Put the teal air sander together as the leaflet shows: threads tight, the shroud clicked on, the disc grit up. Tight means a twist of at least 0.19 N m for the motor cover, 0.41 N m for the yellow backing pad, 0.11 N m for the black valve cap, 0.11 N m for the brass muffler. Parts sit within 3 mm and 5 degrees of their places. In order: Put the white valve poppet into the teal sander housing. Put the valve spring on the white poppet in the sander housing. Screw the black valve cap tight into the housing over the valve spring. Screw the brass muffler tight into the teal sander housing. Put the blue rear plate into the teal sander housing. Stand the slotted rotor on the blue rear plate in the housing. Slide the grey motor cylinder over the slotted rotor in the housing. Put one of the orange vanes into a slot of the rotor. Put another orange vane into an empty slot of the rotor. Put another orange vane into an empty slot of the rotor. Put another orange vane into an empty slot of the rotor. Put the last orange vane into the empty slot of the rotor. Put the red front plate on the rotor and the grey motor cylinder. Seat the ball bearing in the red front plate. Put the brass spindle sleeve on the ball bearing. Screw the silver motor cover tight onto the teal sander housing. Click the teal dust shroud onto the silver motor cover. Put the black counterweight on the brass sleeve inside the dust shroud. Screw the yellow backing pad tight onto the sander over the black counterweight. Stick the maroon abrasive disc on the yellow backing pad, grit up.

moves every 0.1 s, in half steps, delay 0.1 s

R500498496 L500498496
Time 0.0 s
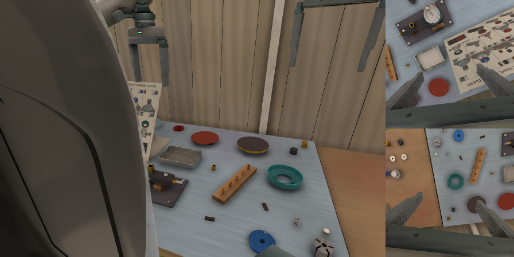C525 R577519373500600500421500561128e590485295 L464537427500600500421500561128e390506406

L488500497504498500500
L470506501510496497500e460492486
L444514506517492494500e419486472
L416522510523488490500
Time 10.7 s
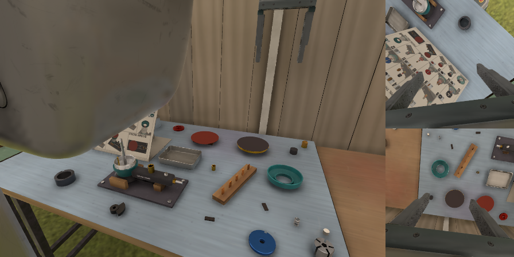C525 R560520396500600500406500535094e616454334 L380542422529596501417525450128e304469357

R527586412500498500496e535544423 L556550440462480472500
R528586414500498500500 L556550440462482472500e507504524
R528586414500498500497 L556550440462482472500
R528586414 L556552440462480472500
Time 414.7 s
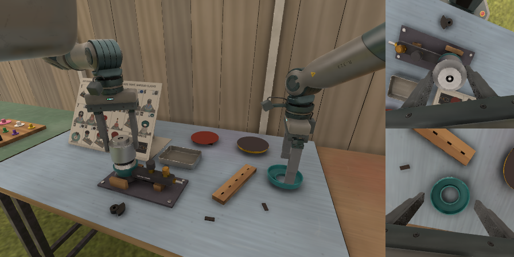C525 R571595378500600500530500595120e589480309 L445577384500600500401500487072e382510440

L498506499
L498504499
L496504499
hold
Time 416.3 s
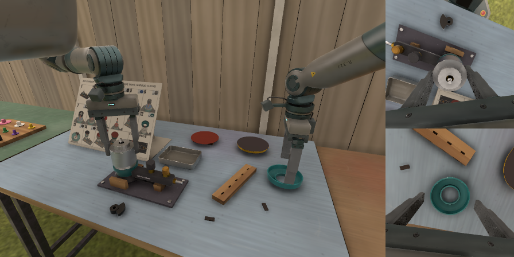C525 R571595378500600500530500595120e589480309 L445580384500600500401500487072e381512439

L498502499
L498504499
L498504499
L496504499
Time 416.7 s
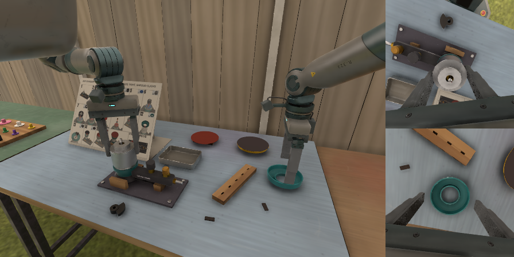C525 R571595378500600500530500595120e589480309 L445581384500600500401500487073e381512439

L499504497
hold
L498498499
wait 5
L499498497500500500504
L499500497
hold
L499502497
L499502497500506500500
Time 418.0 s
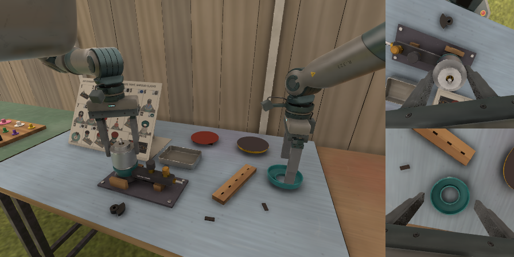C525 R571595378500600500530500595120e589480309 L445581384500600500401500487072e381513439

L499502497500526500500
L499502497500548500500
L499500497500566500500
L499502497500576500500
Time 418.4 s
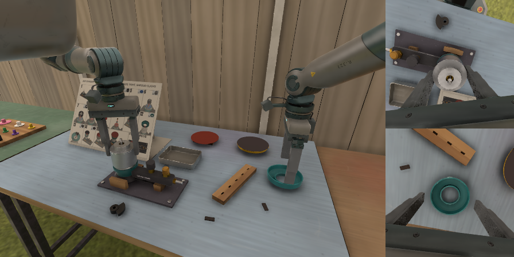C525 R571595378500600500530500595120e589480309 L445581384500600500400500501072e382511440

L499502497500578500500
L499500497500580500500
L499502497500580500500
L499502497500580500500
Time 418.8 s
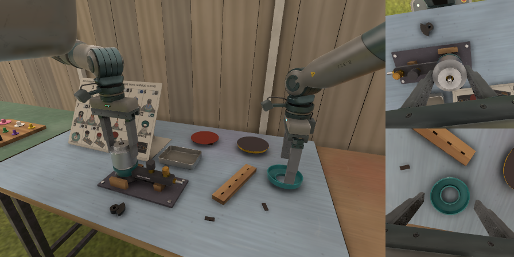C525 R571595378500600500530500595120e589480309 L445581384500600500408500540072e385506443

L499500497500580500500
L499500497500580500500
L499502497500580500500
L499502497500580500500
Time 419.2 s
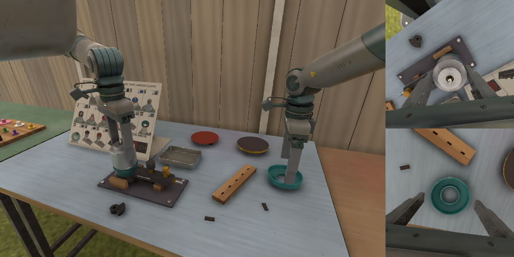C525 R571595378500600500530500595120e589480309 L445581384500600500432500574072e389500445

L499502497500582500500
L499500497500582500500
L499500497500582500500
L499502497500580500500
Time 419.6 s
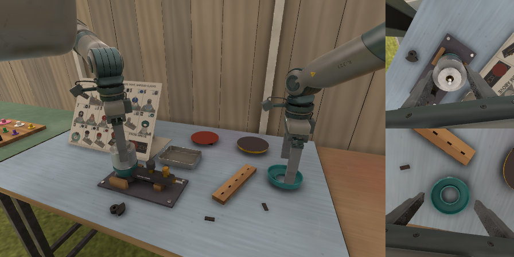C525 R571595378500600500530500595120e589480309 L445581384500600500469500595072e393494447

L499502497500580500500
L499502497500580500500
L499500497500580500500
L499502497500580500500
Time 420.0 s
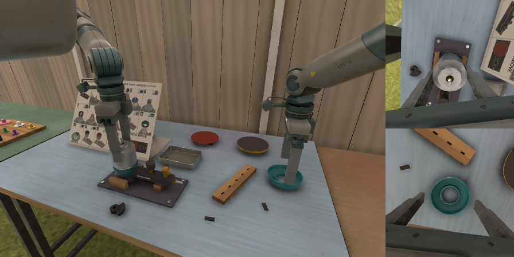C525 R571595378500600500530500595120e589480309 L445581384500600500510500600072e398488449

L499502497500580500500
L499500497500580500500
L499502497500580500500
L499502497500580500500
